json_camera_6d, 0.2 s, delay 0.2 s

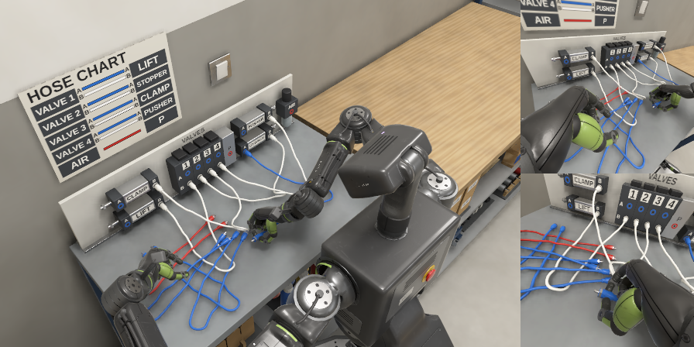R -8 194 1382, -30 86 42, -66 -51 56, 3, tips 17 33 106, 19 58 108, 7 45 63, -10 42 56, -22 42 51. L -194 232 1153, 63 30 72, 45 61 -65, 14, tips 15 -27 125, 15 -68 125, 6 -44 75, -10 -40 66, -21 -39 59. Base. Camera 1147, -4 -71 -70
{"right": {"position": [-0.008, 0.194, 1.382], "rotation": [-0.690, 0.111, -0.715, -0.659, -0.506, 0.557], "gripper": 0.003, "thumb": [0.017, 0.033, 0.106], "index": [0.019, 0.058, 0.108], "middle": [0.007, 0.045, 0.063], "ring": [-0.010, 0.042, 0.056], "little": [-0.022, 0.042, 0.051]}, "left": {"position": [-0.194, 0.232, 1.153], "rotation": [0.633, -0.734, -0.246, 0.455, 0.609, -0.649], "gripper": 0.014, "thumb": [0.015, -0.027, 0.125], "index": [0.015, -0.068, 0.125], "middle": [0.006, -0.044, 0.075], "ring": [-0.010, -0.040, 0.066], "little": [-0.021, -0.039, 0.059]}, "base": [0.000, 0.000, 0.000]}

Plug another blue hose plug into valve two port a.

{"right": {"position": [-0.062, 0.140, 1.385], "rotation": [-0.879, -0.140, -0.455, -0.254, -0.670, 0.697], "gripper": 0.000, "thumb": [0.018, 0.040, 0.103], "index": [0.021, 0.048, 0.102], "middle": [0.007, 0.045, 0.063], "ring": [-0.010, 0.043, 0.056], "little": [-0.021, 0.041, 0.051]}, "left": {"position": [-0.195, 0.232, 1.153], "rotation": [0.633, -0.734, -0.246, 0.455, 0.610, -0.649], "gripper": 0.014, "thumb": [0.015, -0.027, 0.125], "index": [0.015, -0.067, 0.126], "middle": [0.006, -0.044, 0.075], "ring": [-0.010, -0.041, 0.066], "little": [-0.021, -0.039, 0.060]}, "base": [0.000, 0.000, 0.000]}
